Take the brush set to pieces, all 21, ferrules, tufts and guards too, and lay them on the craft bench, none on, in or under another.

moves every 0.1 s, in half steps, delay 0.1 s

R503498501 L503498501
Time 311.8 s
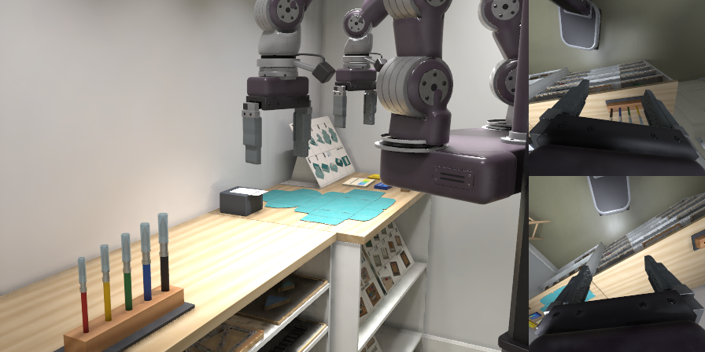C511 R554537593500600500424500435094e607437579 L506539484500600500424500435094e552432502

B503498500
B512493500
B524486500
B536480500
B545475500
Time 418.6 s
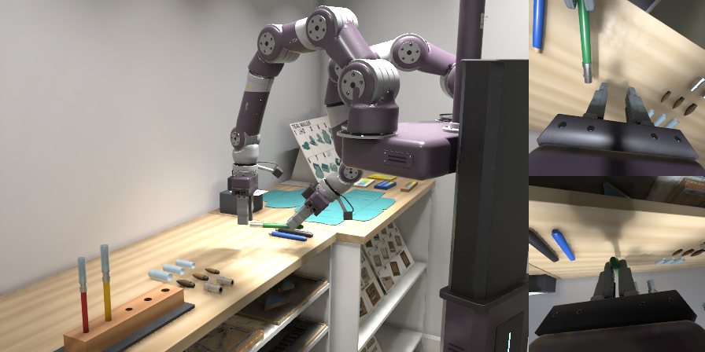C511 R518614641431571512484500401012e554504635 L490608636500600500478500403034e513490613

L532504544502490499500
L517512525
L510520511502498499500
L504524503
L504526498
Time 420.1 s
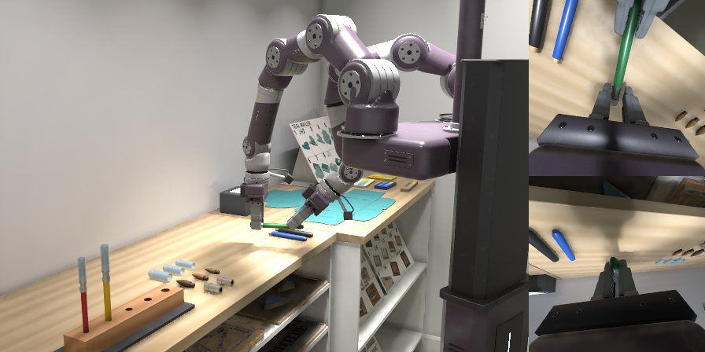C511 R518614641430571512484500401012e554504635 L495616644501600501484501401022e515497618

L502498499500500500495
L504498498498500501495
hold
L504498498500500500495
hold
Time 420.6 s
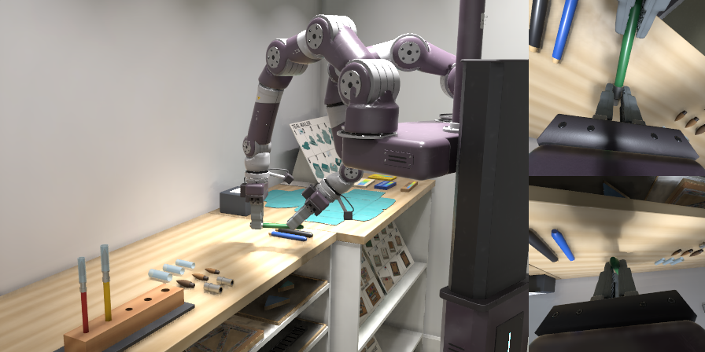C511 R519613641430571511485500401012e554504635 L496616645500600500484500401017e515497618

hold
L500498500
L498498501
L496498500
L492496502
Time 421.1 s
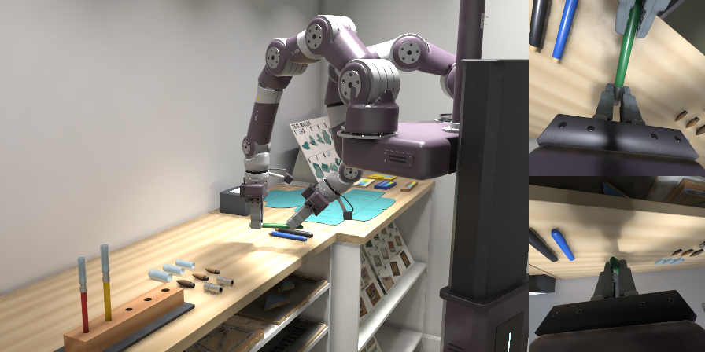C511 R518613641430571511485500401012e554504635 L495616645501600500484500401017e515497618

L488496502
L486496503
L479496504
L483498502
L488498502
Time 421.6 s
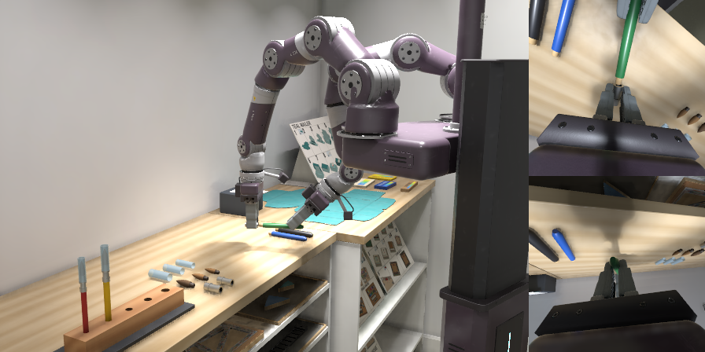C511 R519613641430571512484500401012e554504635 L491616645501600500484500401017e513498617

L492498502
hold
L500498500
hold
hold
L501498488501502502500
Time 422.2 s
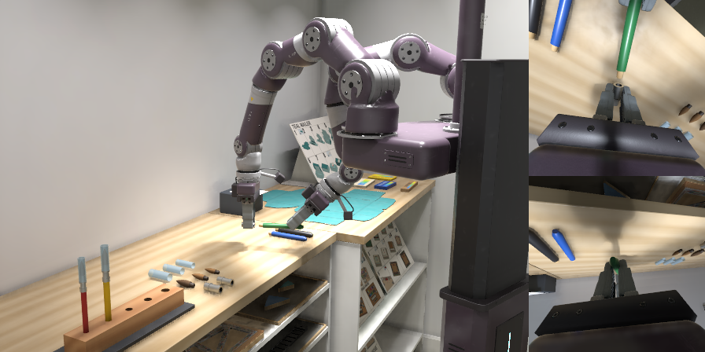C511 R519613641430571512484500401012e554504635 L490616645501600500484500401017e512499617

L500498473501504502500
L498498452500508500500
R503498501 L494498431500512500500
R502500508500506500500 L492500410498516501500
R499504516500514500500 L491502396498518501500
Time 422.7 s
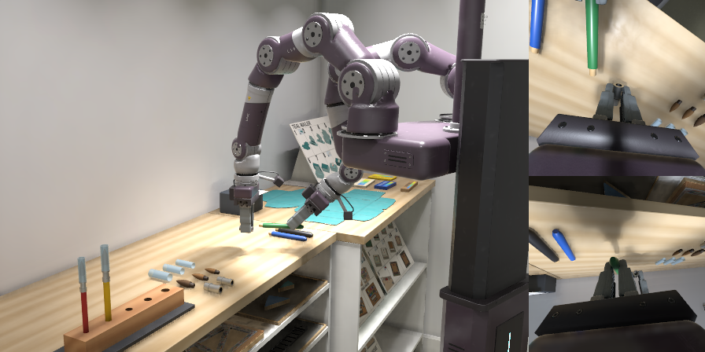C511 R519614642431571512483500402012e554504635 L488616631500600501475501403017e509495610

R498508530500522500500 L490504390498520501500
R496512540500530500500 L490506388498520501500
R498520544500534500500 L489512388498520501500
R500526543500534500500 L490518390498520501500
R502532535500528500500 L493522400498518501500
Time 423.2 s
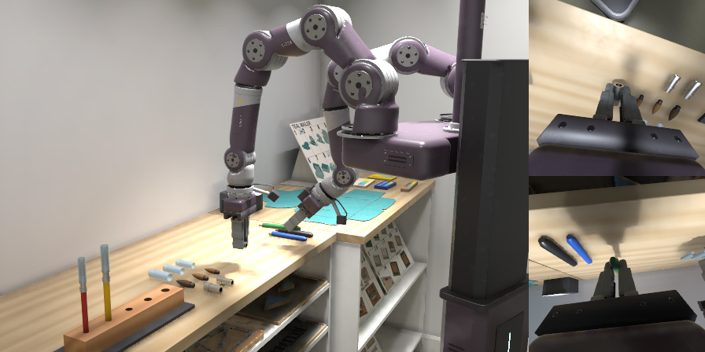C511 R517619652436571529458500409012e553508635 L484619602500600501458501409016e500494593

R503536523502520499500 L495524417498514501500
R502534512 L499528442498510501500
R502528504 L499530464500506500500
R504522500 L500530482
R504518498 L501526493
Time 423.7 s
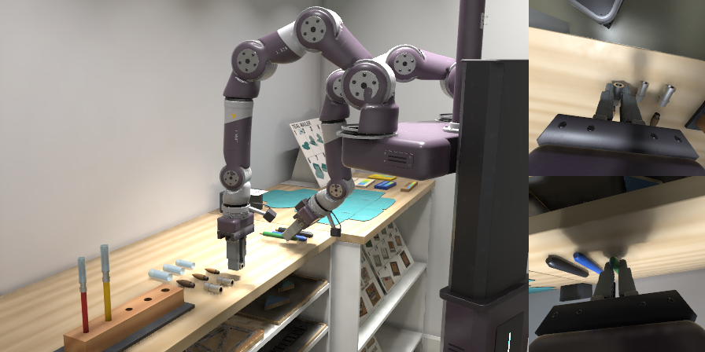C511 R517627655439571535450501413012e553517635 L483627588500600501451501413016e495501584

R504510498 L502520499
R504506498 L502516499
L502510499
L504506500
hold
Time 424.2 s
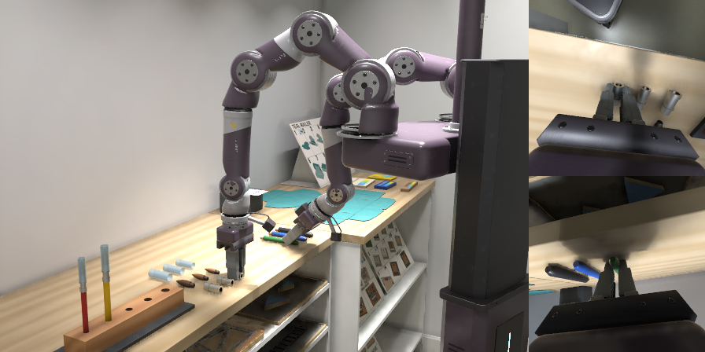C511 R517629655439571535450500413012e553519634 L483631588500600501451501413016e495505583

hold
hold
R503498501498500501514 L502498499498500501515
R503498501498500501512 L502498499498500501510
hold
hold
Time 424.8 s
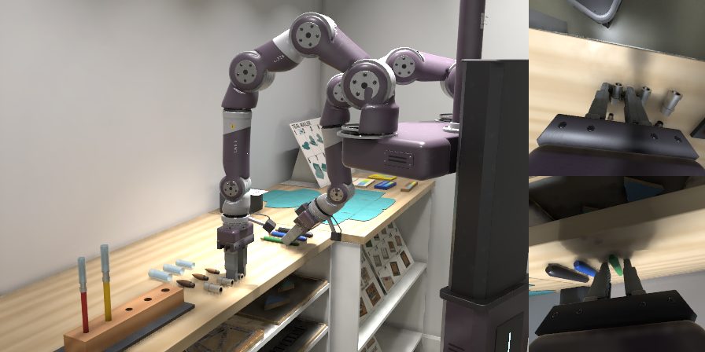C511 R517629655439571534450500413024e553519635 L483631588500600500451500413026e494505584

hold
hold
R502494499 L502496499
R502488499 L500492500
R504476498 L500488500
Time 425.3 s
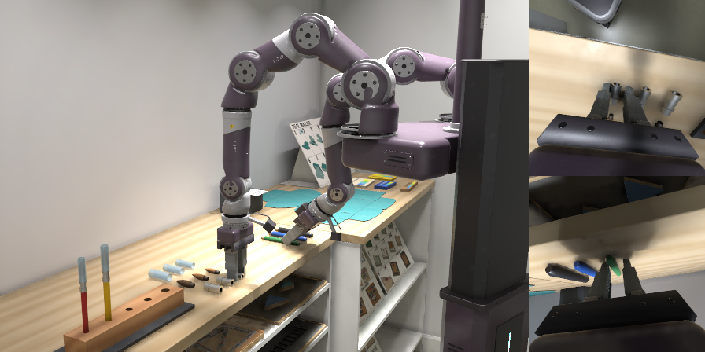C511 R517628655439571534450500413024e553518635 L483631588500600500451500413026e494504584

R504468498 L503486501
R502458499 L504482500
R504454498 L504476498
R505450497501498502500 L500470496502498504500
R507450496503496501512 L496466493504496507500
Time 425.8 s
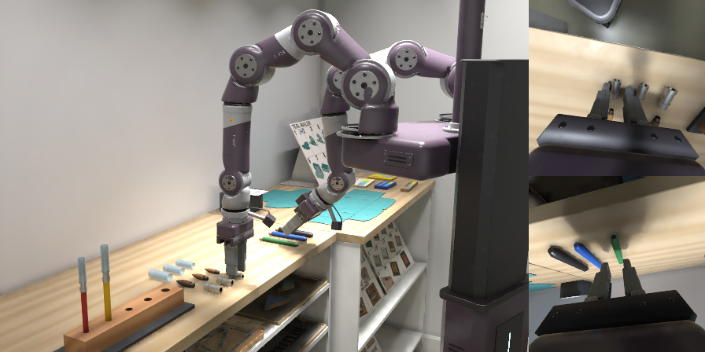C511 R517619654439571534451500413024e553507634 L483627588500600500451500413026e495499584

R510452493502494499500 L493462486503494510500
R511454487500490500500 L488462481505490513508
R513458482498488501500 L484462472505486518500
R515462481500486500500 L479460464507484521500
R517472480500486500500 L474458455506480524500
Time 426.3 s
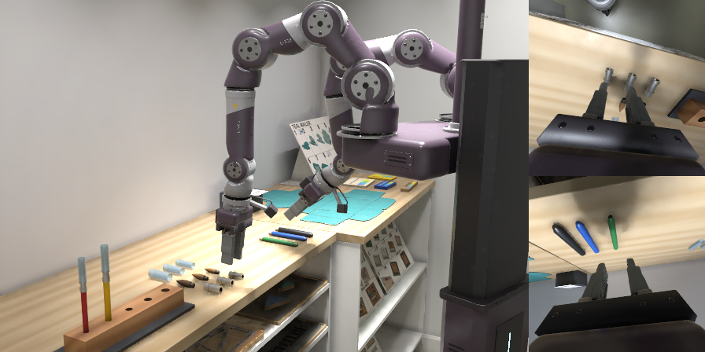C511 R520607651436571529458500409036e555496634 L479617583487599504459498409034e497490577

R517482480500486500500 L471458448505476527500
R515492481501486502500 L467460441504474529500
R517498480501486502500 L464460435504474529500
R518500479498486501500 L463458433502474530500
R517498480498484501500 L465460433502474530500
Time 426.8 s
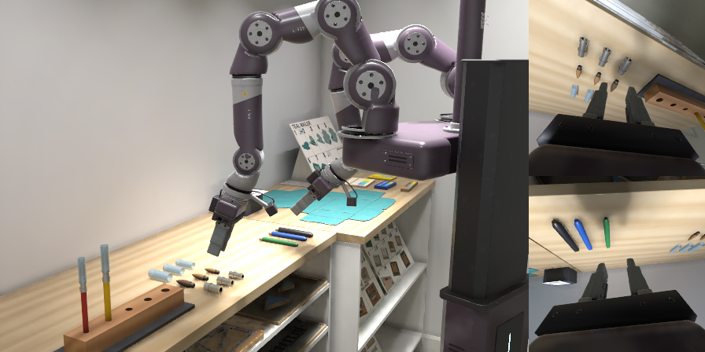C511 R524604646433571521470500405036e556494635 L470606568462592503481495402034e501483564

R518498482500486500500 L464462431500474530500
R519500484500488500500 L463466429500474530500
R515500485500490500500 L463468429498476530500
R510498488500490500500 L463470429498478530500
R507498492 L463474429498478530500
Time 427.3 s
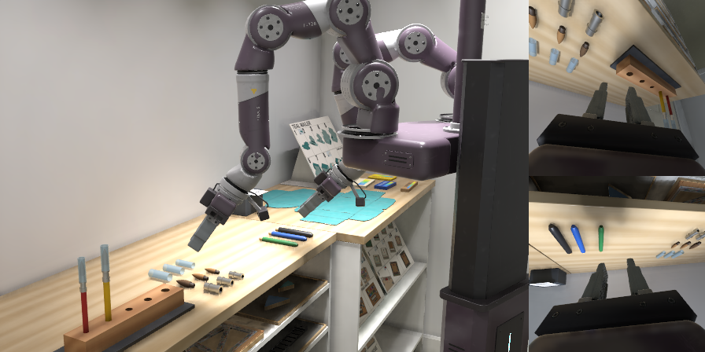C511 R527604641431571513481500402036e557495636 L460597549439579493504494400034e503483554

R506498495500496500500 L463480429498480530500
L465486428496482531500
L467492427496484531500
L465492428498488530500
L464492431498490530500
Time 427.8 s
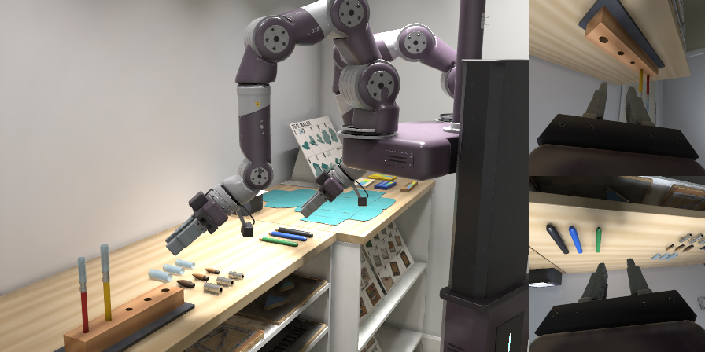C511 R528604640431571511484500401036e557495636 L450594530422560480522496403034e503492543

L467492436496492531500
Re501500497 L471492443496494531500e471548452
L472492451495496530500
L476494458495498530500
L482492464493500531500
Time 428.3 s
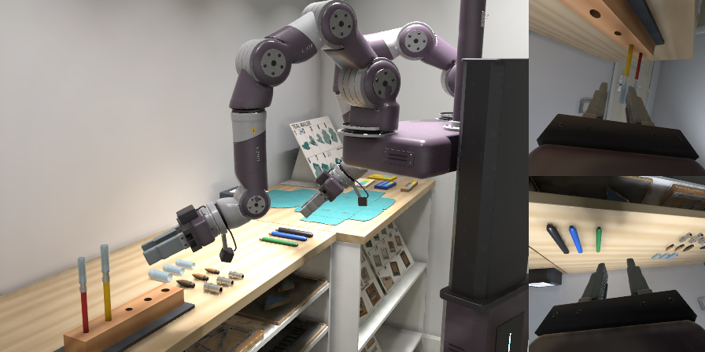C511 R528604640431571511484500401036e557495636 L441592515410536474528500404034e500504532

L485488472492500529500
L484490479492502529500
L483492484493502526500
L481494490493502522500
L478494493494502519500
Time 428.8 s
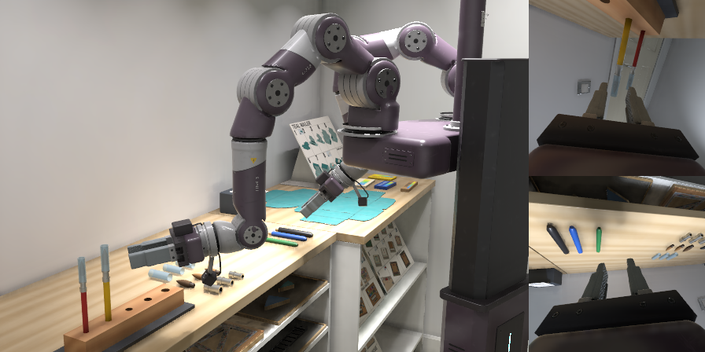C511 R528604640431571511484500401036e557495636 L436590508404511474526501404034e501517529

L477494494494502514500
L477496494497502511500
L477496494
L480498497499500503500
L483498498
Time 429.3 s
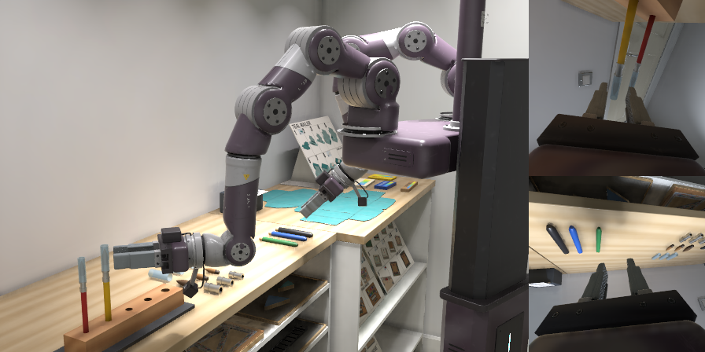C511 R528604640431571511484500401036e557495636 L429589506403500475525500403034e500522529

L486498498
L490496498
L496498500
L500498500
L502498499500502500500
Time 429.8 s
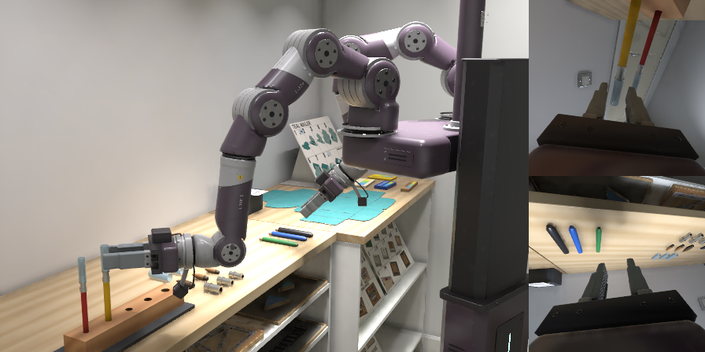C511 R528604640431571511484500401036e557495636 L425589506403500475525500403034e499523530

hold
hold
hold
L503496501500500500495
hold
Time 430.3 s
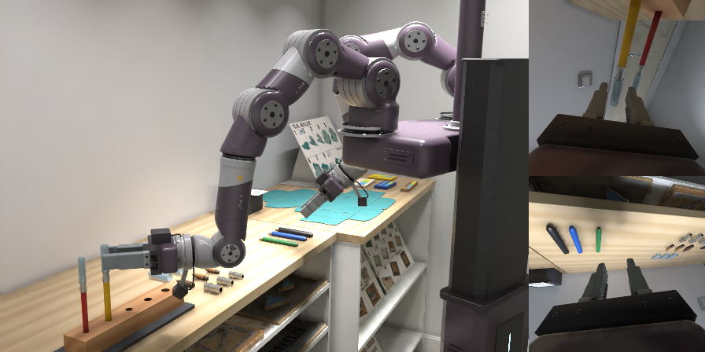C511 R528604640431571511484500401036e557495636 L425589506403500476524500403034e499523529

hold
L503498501500500500495
hold
L503498501500500500495
hold
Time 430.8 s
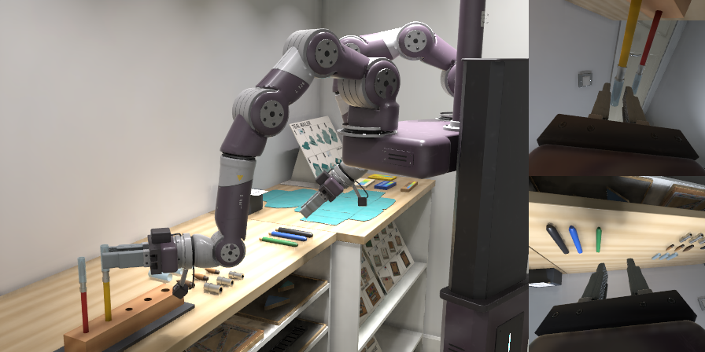C511 R528604640431571511484500401036e557495636 L425589506403500476524500403019e499523529

L504498500500500500495
hold
L502498499501500502495
hold
hold
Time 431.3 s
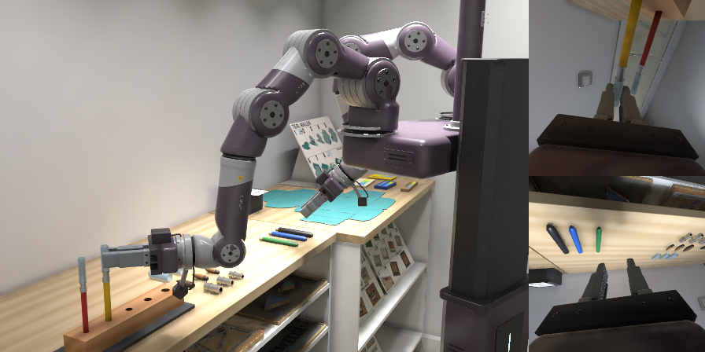C511 R528604640431571511484500401036e557495636 L425589506403500476524501403015e499523529

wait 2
L503494501
L503490501
L502484499
L502480499
L502472499
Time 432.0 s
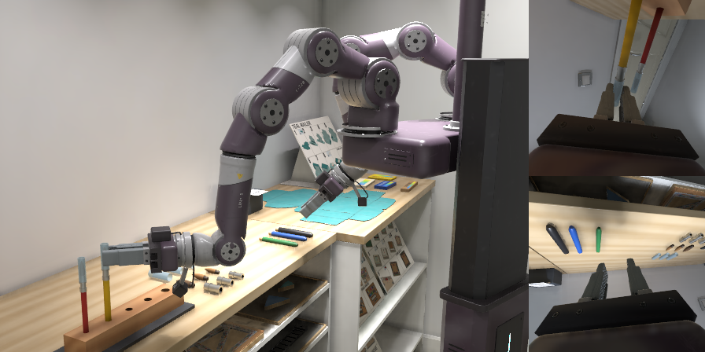C511 R528604640431571511484500401036e557495636 L425587505403500476524501403015e499521529

L503470501
L503468501
L503468501
L503468501500500500500
L504470503
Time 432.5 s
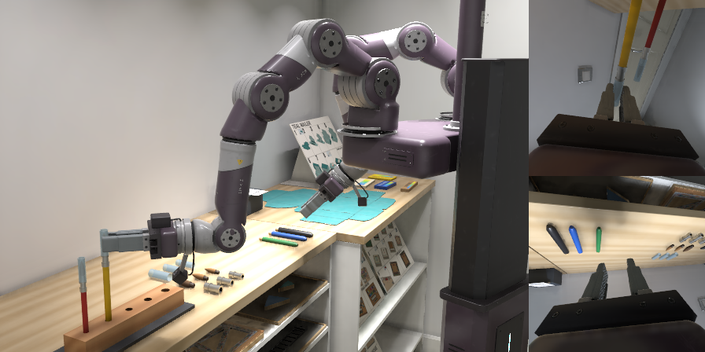C511 R528604640431571511484500401036e557495636 L426580506403500476524501403015e499513529

L506476511503502496500
L511482521506502495500
L516490535509504491500
L519498546512506489500
L525502561517508485500
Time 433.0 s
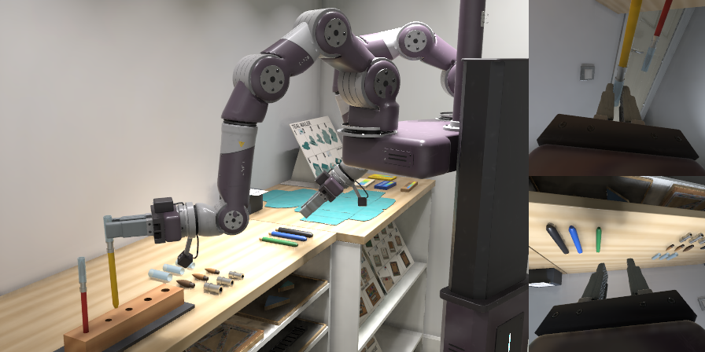C511 R528604640431571511484500401036e557495636 L428576511403507478523504403015e499504532

L529504573518508479500
L534506588519510476500
L536506596520510474500
L541506601519510472500
L544510603518510470500
